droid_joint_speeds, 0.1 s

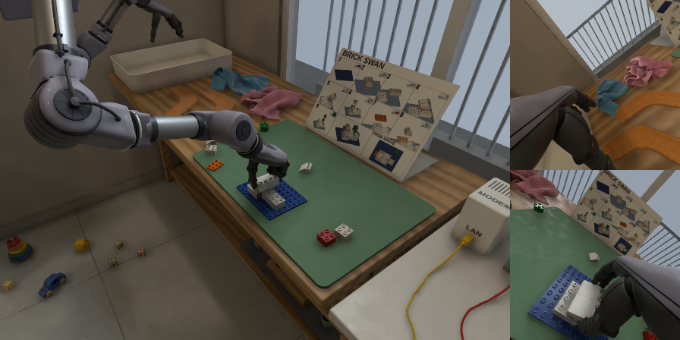R joints -31 44 105 27 -35 21, 341 -474 71, 0 1 -100, 100 -2 0, 57, tips 15 9 125, 24 81 125, 5 82 125, -12 43 55, -28 40 51. L joints -1 3 135 3 -97 3, 414 279 262, 0 0 -100, -100 0 0, 96, tips 15 12 123, 26 -105 124, 5 -106 125, -16 -106 122, -40 -102 103. Torso joints 545. Base. Camera -88 -1041 631, 46 66 -60, 82 -57 -1

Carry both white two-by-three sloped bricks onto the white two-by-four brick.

[0.01, 0.09, -0.12, 0.15, 0.11, -0.08, 0.56, 0.000, 0.000, 0.000, 0.000, 0.000, 0.000, 0.000, 0.000, 0.000, 0.000, 0.000, 0.000, 0.000, 0.000, 0.000, 0.00, -0.01, 0.00, -0.01, 0.00, -0.01, 0.00, 0.000, 0.000, 0.000, 0.000, 0.000, 0.000, 0.000, 0.000, 0.000, 0.000, 0.000, 0.000, 0.000, 0.000, 0.000, 0.000, 0.000, 0.000, 0.00]
